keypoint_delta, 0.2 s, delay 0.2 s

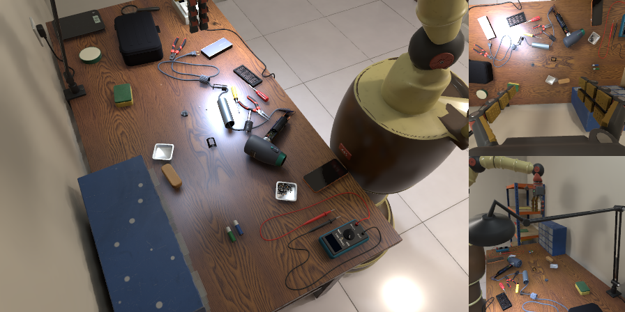R -113 528 798, 0 100 0, 44 0 -90, 132. Camera 1020, 1 82 57, 100 -1 0

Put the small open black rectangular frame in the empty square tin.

R501514498519501465483501536
